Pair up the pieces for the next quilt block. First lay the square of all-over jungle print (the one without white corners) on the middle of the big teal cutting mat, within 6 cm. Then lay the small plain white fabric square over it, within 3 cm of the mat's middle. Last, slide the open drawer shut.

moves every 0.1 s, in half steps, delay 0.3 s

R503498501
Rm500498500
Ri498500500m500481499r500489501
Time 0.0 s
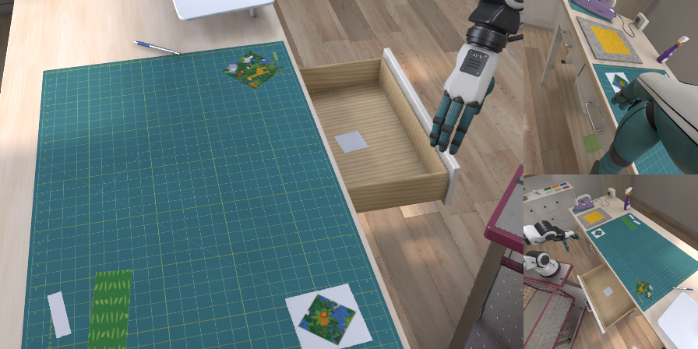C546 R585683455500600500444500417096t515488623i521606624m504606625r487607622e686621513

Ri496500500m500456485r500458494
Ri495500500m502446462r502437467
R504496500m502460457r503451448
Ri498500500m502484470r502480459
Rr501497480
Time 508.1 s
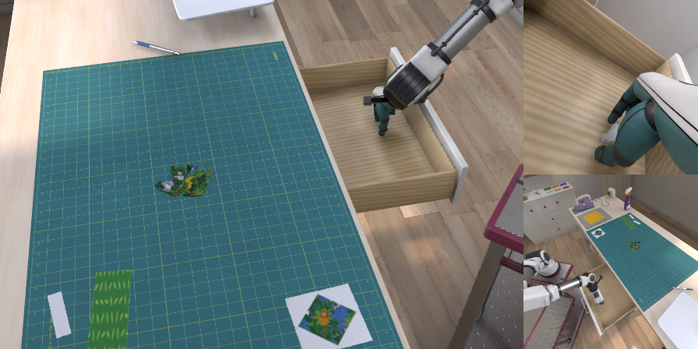C546 R570759546500600501495499600022t515520625i515571626m506544574r490541566e647651543

R503494501499538498500
R503494501499536498500
R503494501500538500500
R505496502500538500500
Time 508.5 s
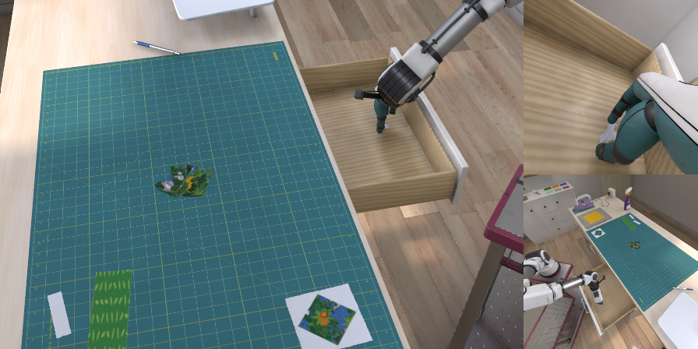C546 R570758546500600500516500599019t515523625i515571626m506544574r490541566e644651542

R505496502500538500500
R503496503500538500500
R503496501500538500500
R504496500500536500500e482518504
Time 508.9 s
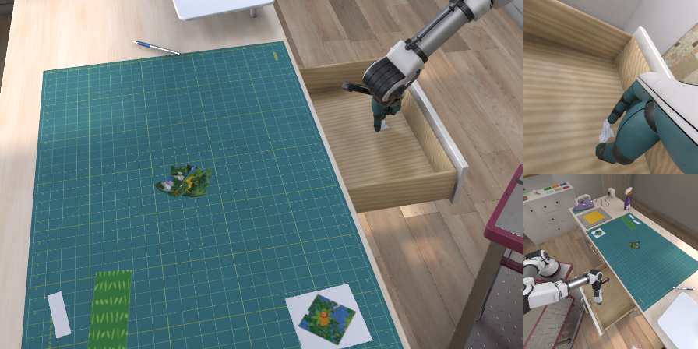C546 R570757547500600500542500591019t515523625i515571626m506544574r490541566e638652542

R505496502500536500500
R503498503500538500500
R503498503500538500500
R505498502499538498500
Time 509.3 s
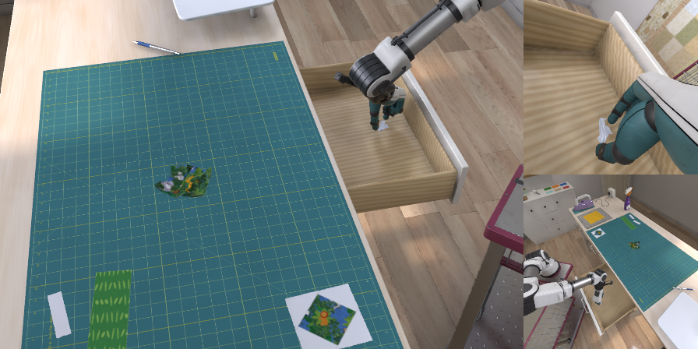C546 R571757547500600500566500575019t515523625i515571626m506544574r490541566e634654543

R504498500500538500500
R504498500500538500500
R505498502500538500500
R504498505500538500500
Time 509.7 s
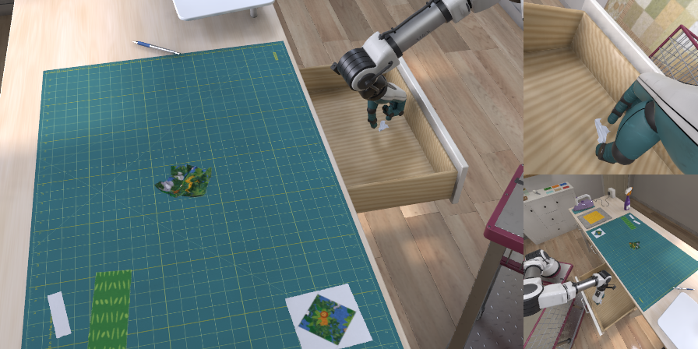C546 R571757547500600500584500554019t515523625i515571626m506544574r490541566e631657543

R503500503500538500500
R504500500500536500500
R504500500498538501500
R505498502498538501500
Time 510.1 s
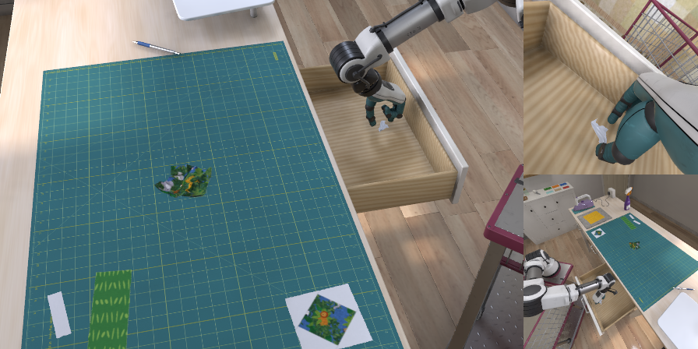C546 R571757548500600500596500528019t515523625i515571626m506544574r490541566e629660544

R503500503500536500500
R503500501500534500500
R503500501500530500500
R505498502500524500500
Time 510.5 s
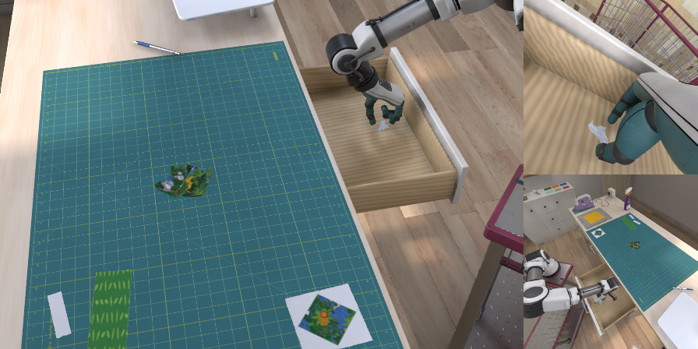C546 R572758548500600500600500500019t515523625i515571626m506544574r490541566e629663545

R504498500500520500500
R503498501500516500500
R503498501500510500500
hold
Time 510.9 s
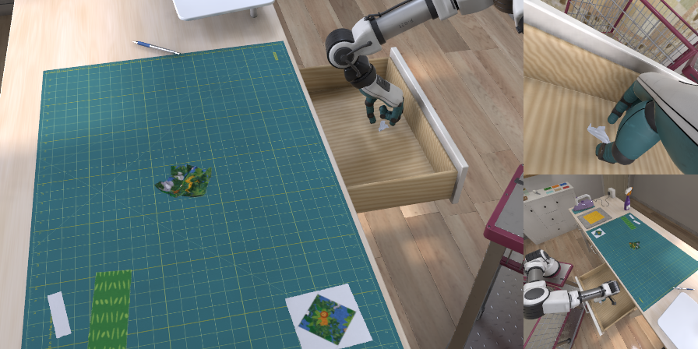C546 R572758548500600500598500479019t515523625i515571626m506544574r490541566e629665546

hold
R502498499
hold
R503500501
R503502501
R503504501
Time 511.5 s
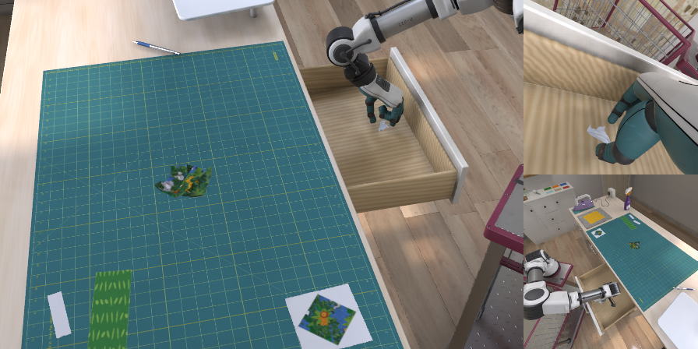C546 R572758548501600500596500473019t515523625i515571626m506544574r490541566e629666546

R503504501
R501502502t500512500i501488500
R499500503
R499498503t500506500i500493500
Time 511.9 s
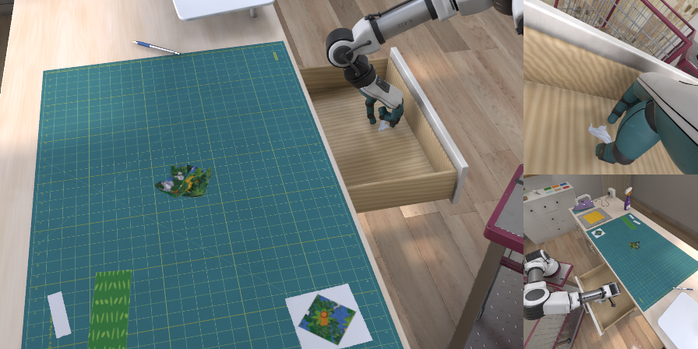C546 R572759548501600500596499473019t515523625i515571626m506544574r490541566e629666546

R499498503t501506498i501493498m500500499
R498496501t500503500i500497500m500499500
R496496501t500505498i501494498m500500499
Rt501510497i502490497m500500497r500500497
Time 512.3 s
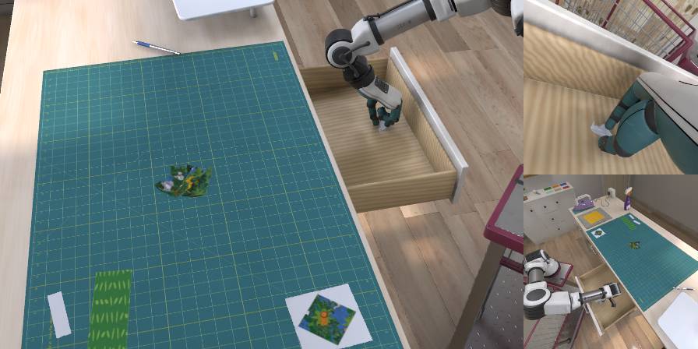C546 R572760549501600500596500474004t515533625i516560626m506544574r490541566e629667546

Rt500501500i500499500m500500501r500499500
Rt500504499i500496499m500500499r500500499
Rt499495501i499505501m500500502r500500502
Rt499497501
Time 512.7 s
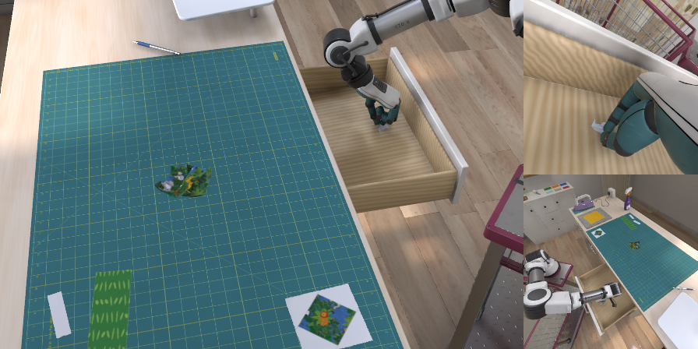C546 R571760549501600500596500473000t516540623i517552624m506544572r490541564e628667546

hold
Rt500499501
R504498500t500494500i499506500
R508496499
R512494498t500496500
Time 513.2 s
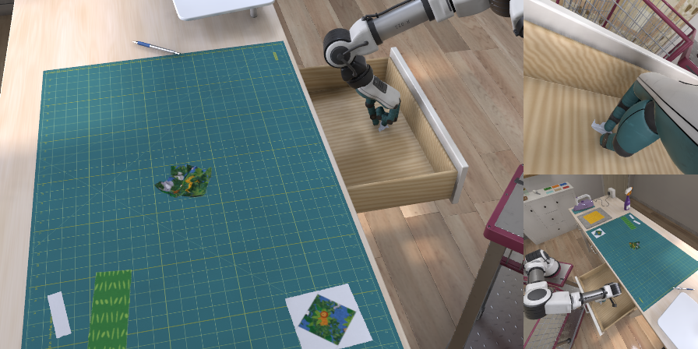C546 R571760549501600500596500473000t515536624i516557625m506544574r490540566e628667546

R514496497
R514498497
hold
R504500499i500500501
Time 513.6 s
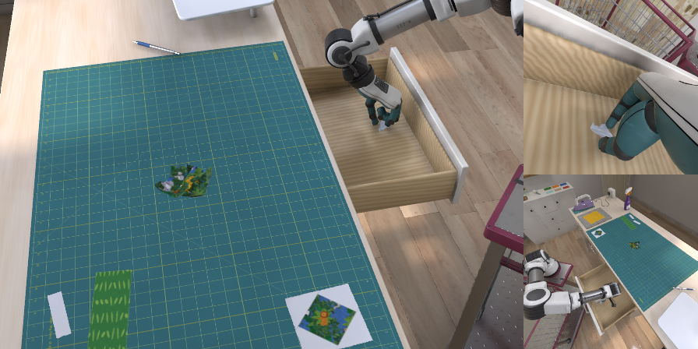C546 R572760549501600500596500474007t515531624i515562625m506544574r490540566e629667546

R502502499
R503502501
R503502501
hold
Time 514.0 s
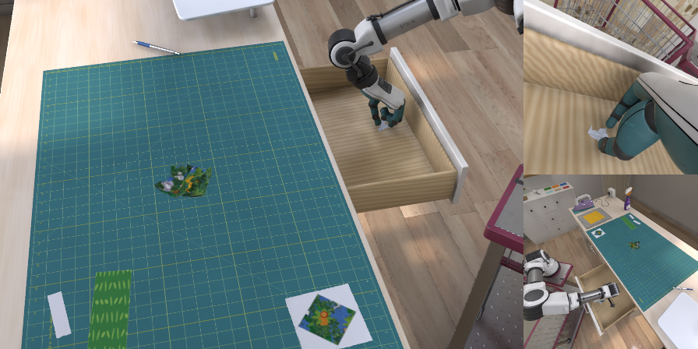C546 R574760548501600500596500473007t515531624i515563625m506544574r490540566e630666547

hold
Rt500502499i500497499
Rt501508498i501491497m500500499r500500499
Rt501513496i502486495m500500497r500500497
Rt502515496i503485495
Rt501510497m500500497r500500497
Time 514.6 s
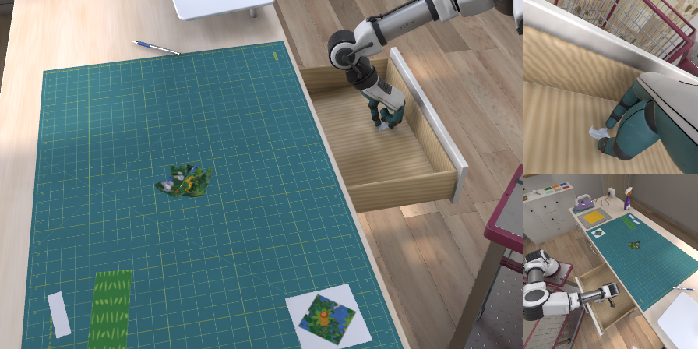C546 R574760548501600500596499473007t515531624i515562626m506544574r490540566e630667547

Rm500500497r500500497
Rt499495502i498506502m500500503r500500503
Rt500502500i499500500m500500502r500500502
Rt500498501i499504501m500500504r500500504
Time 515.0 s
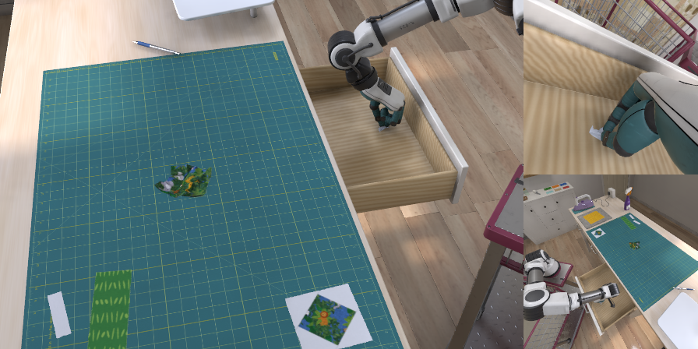C546 R574761548501600500596499473000t516541622i518551623m506544571r490540563e630667547

Rt501504499i501496499m500500499r500500499
Rt499495502i499504502m500500502r500500502
Rt499494502
Ri499505502
Rt500495501
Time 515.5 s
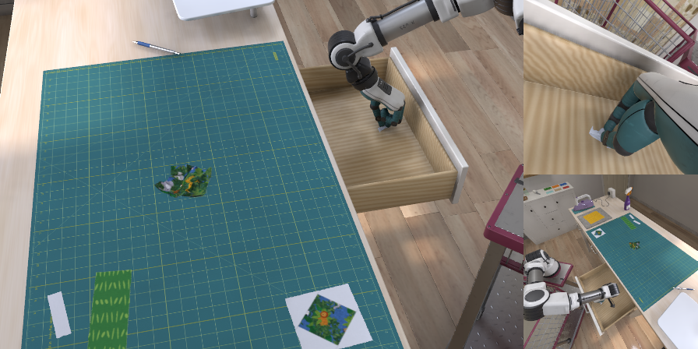C546 R574761548501600500596500473000t516541623i517554624m507544573r490540564e630667547

Rt500495501i499504501
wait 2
Ri499504501
hold
R504500500
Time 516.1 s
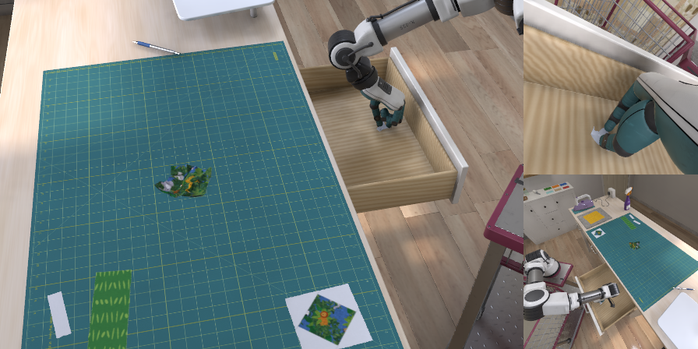C546 R574760548501600500596500473001t515535624i516558626m507544575r490540566e630667547

R504498500
hold
R502496499
Rt501501500i500502500
R502494499t500502500
Ri500498499
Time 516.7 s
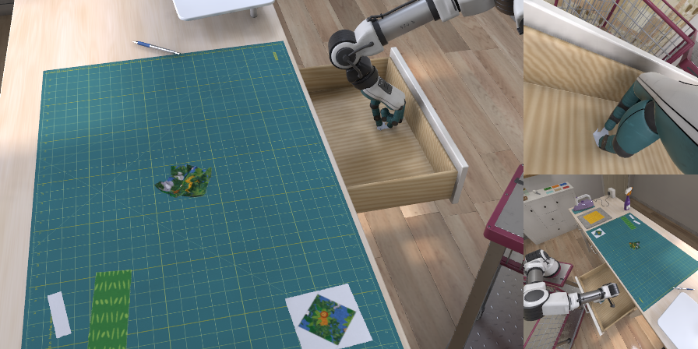C546 R574760548501600500596500473004t515533625i515560626m507544575r490540566e630667547

R502494499
hold
R501494502
R501494502
hold
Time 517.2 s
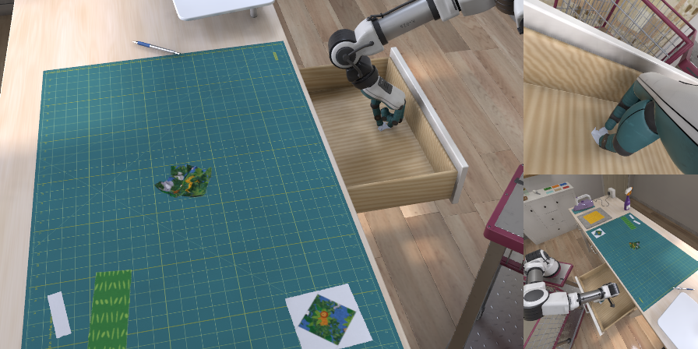C546 R574760548501600500596500473002t515535625i516559625m507544575r490540566e631666547

R502496499
hold
hold
hold
R500496500499500503500
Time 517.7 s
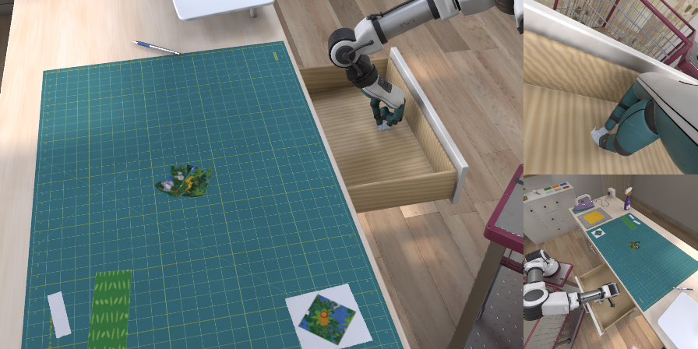C546 R574759548501600500596500473001t515535625i516559625m507544575r490540566e630666546

R498494501t500494499i499506500
R496490501501500502500t500482499i499518500
R494488502t500472500i499528500
R493488503501500502500t500465500i499534500
R490488502501500504500t500470499i500529498
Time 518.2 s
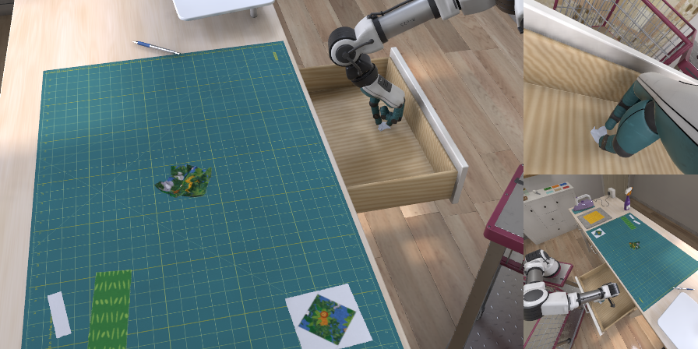C546 R573759548500600500596500474006t515532624i515562625m507544575r490540566e631666546

R487490500t500481498
R487492500501500502500i501507498
R485494501500500504500
R485494501
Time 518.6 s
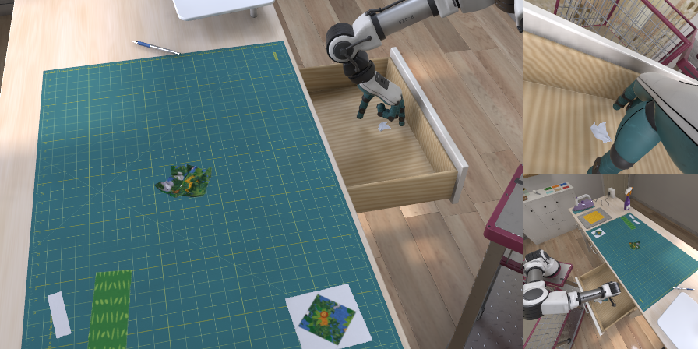C546 R570756549498600501596502474066t515492624i514602625m507544575r490540566e630665546

R485496499501500504500
R483496500
R483496500501500502500
R485496499501500502500
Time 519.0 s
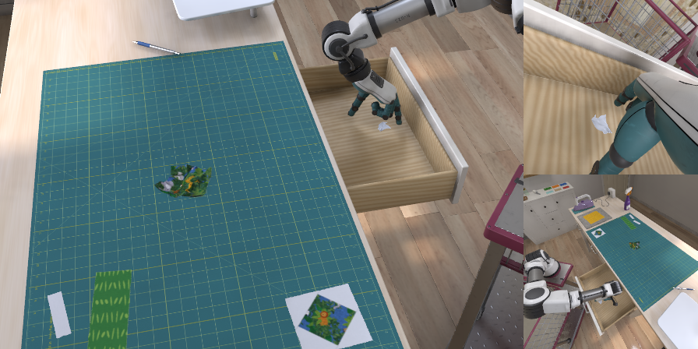C546 R567756549496600501596504474072t515488623i515606623m507544575r490540566e628665546

R487496499
R489496500501500502500
R492496501
R496496500501500502500
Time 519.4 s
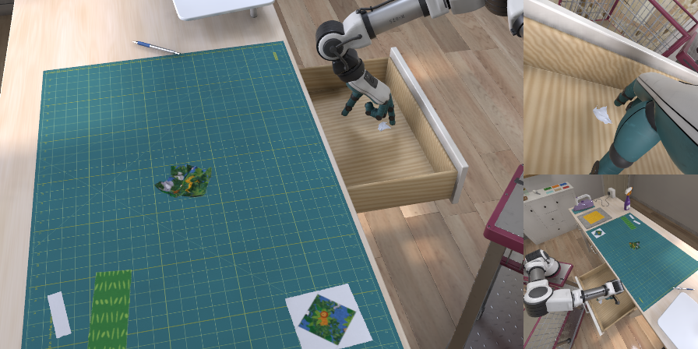C546 R563756549495600502596506474072t515488623i515606623m507544575r490540566e626666545

R498496501
hold
hold
hold
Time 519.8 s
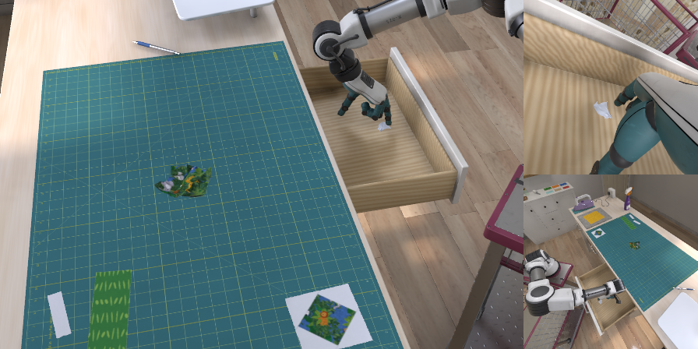C546 R561755548494600502596507474072t515488623i515606623m507544575r490540566e624666545

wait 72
R504498499500496500500t500506501i500488502
R506498498500492500500t500511501i500482502
R508496499500488500500t500515501i500484501
R511496500500482500500t500513500i500488500
R512498498500478500500t500512500i500488500
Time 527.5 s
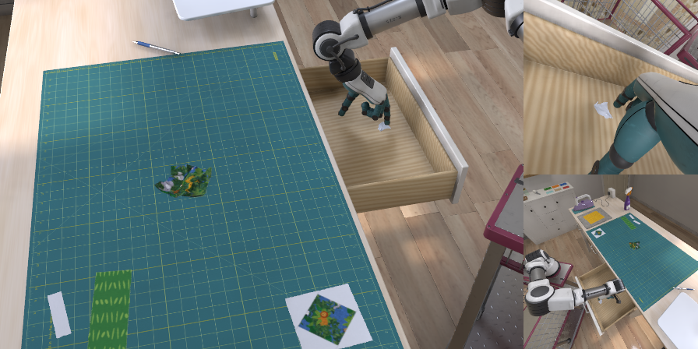C546 R561755548494600502597507475064t515492624i515598625m507544575r490540566e624666545

R512498498499474498500t500513500i500488500
R513498500499472498500t500512500i500489500
R515498499501468497500t500511500i500495500
R515498499501468497500t500499500i500497500m500500499
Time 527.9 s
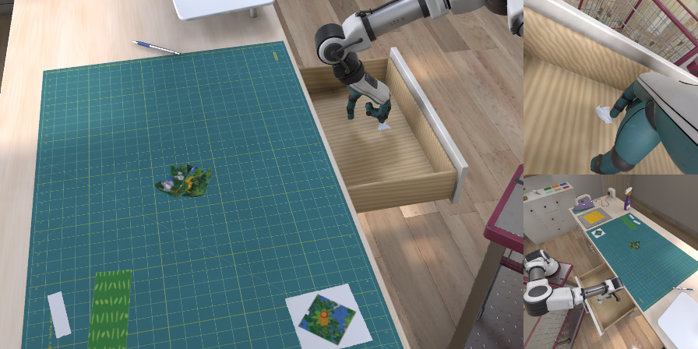C546 R563755548494600501599506489038t515509624i515580626m507544575r490540566e625665545

R515498499499468498500t501504499i501491498m500500498r500500498
R515498499499468498500t501500500i500499500m499500500r500500499
R512498498501468497500t500507499i500495499m500500499
R512498498501468497500t499503501i499504501m500500501r500500501
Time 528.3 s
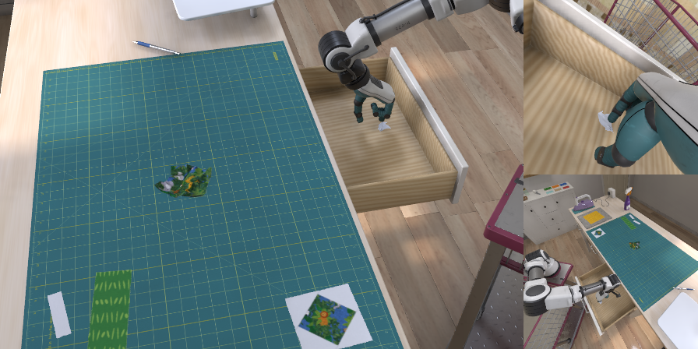C546 R565756548496600500599504512025t515517624i515572625m507544574r490540566e626663544

R513500500499468498500t500505500i500497500m501500500
R513498501500468500500t500500501i500503500m500500501
R513498501502468499500t500499500i500502500
R513500500502468499500
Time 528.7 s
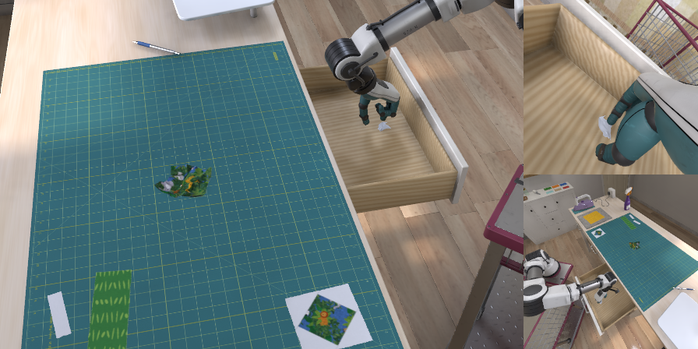C546 R568756547498600499593503536019t515523624i515569625m506543574r490540566e628661544

R511502500501468497500
R511502500500468500500
R510504498500468500500
R511504500502470499500
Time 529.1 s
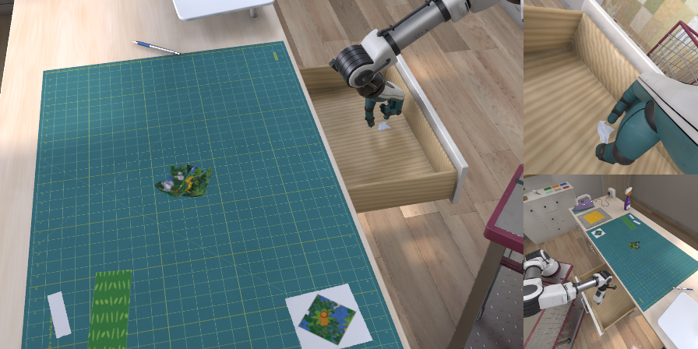C546 R570756547499600499582502557020t515522625i515571625m506544574r490540566e631658544

R507504502502472499500
R506504500500476500500
R506504500500480500500
R506502500500486500500
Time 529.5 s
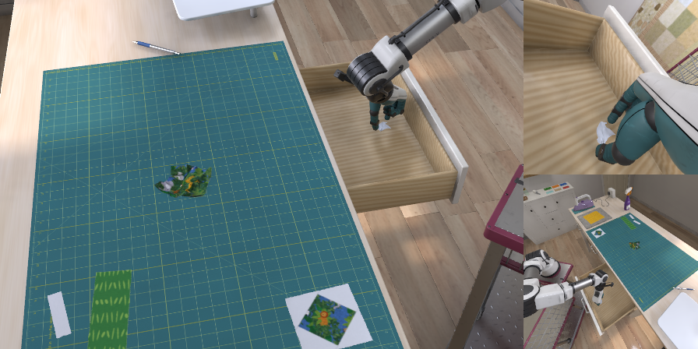C546 R572758548500600500567500574020t515522625i515571625m506544574r490540566e634656543

R504500500500490500500
hold
hold
hold
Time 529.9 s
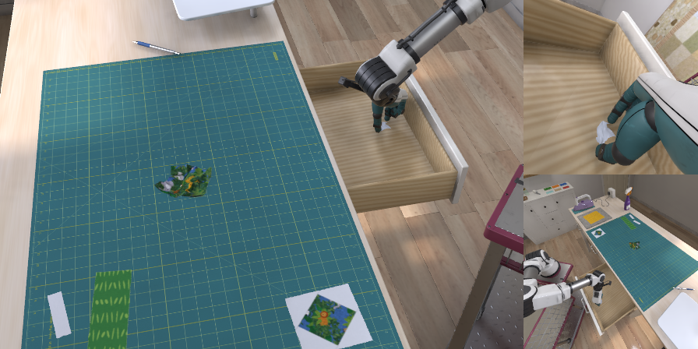C546 R572759547500600500556500583020t515522625i515571625m506544574r490540566e636656544

R504498500
R507500502
R507502502
R504504500
hold
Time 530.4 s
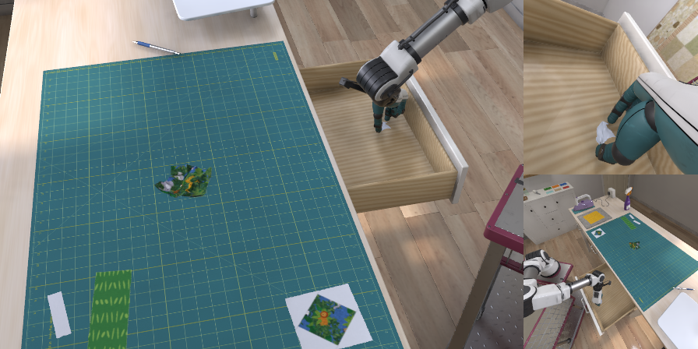C546 R573759548500600500555500583020t515522625i515571625m506544574r490540566e637655544

R502500499
hold
Rt500501500
Rt500506499i500496499m500500499r500500499
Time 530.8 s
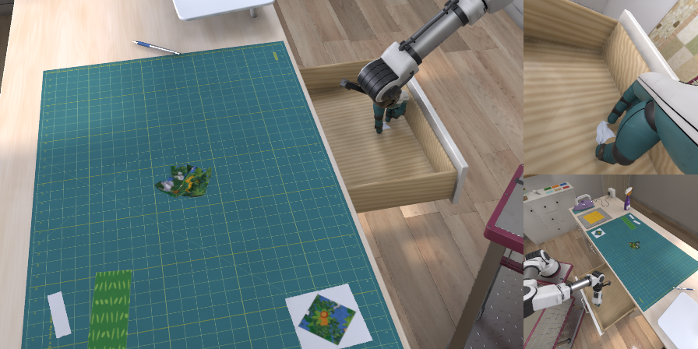C546 R573760548500600500555500583020t515522625i515571625m506544574r490540566e637656544

Rt500503500i500497500m499500500r500499500
Rt500504500i500497500m500500499r500500499
Rt501506499i501495499m500500497r500500497
Rt501507499i501494499
Ri500495499m500500497r500500497
Rt500503499m500500497r500500497
Rt500503500i500497500m500500497
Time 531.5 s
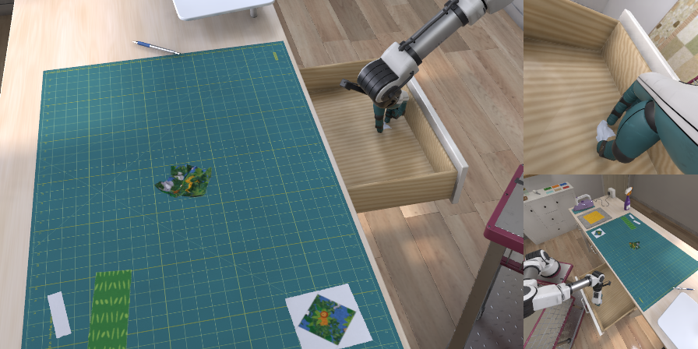C546 R573760548500600500555500583012t515528624i516567625m506543573r490540565e637656544

Ri500498500m500500497r500500497
Rt499500500i500499500m500500497r500501498
Rm500501499
Rt499493501i499506501m500501505r500499506
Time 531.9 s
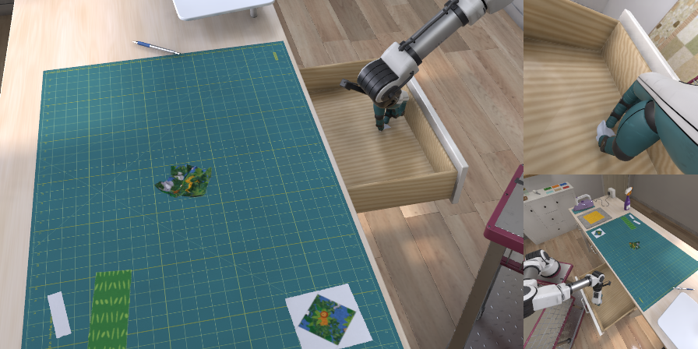C546 R573760548500600500555500583004t516534623i516562624m506544568r490540561e637656544

Rr500499506
R503496501r500500506
R503494501m500500502
R502492499m500500502
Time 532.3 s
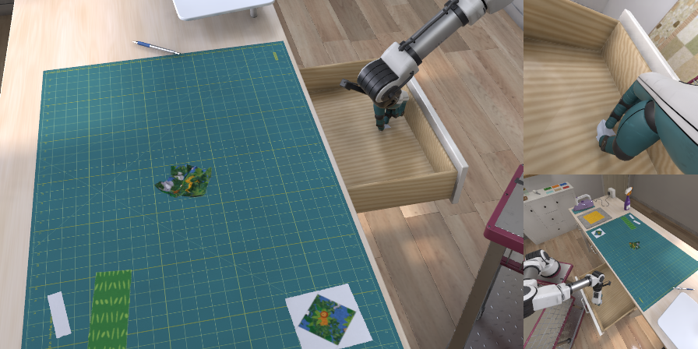C546 R573760548500600500555500583005t515533623i516562624m507544568r490540560e637656544

hold
R503494501m500500502
R503492501
R503492501m500499501
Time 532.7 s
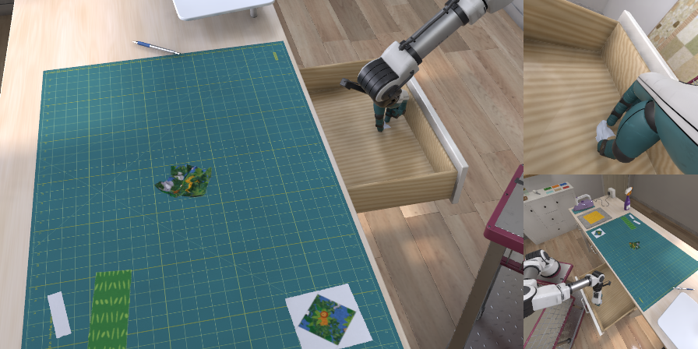C546 R573760548500600500555500583013t515528624i515567625m507544572r490540566e637656544

R502494499
R502494499
hold
R503496501
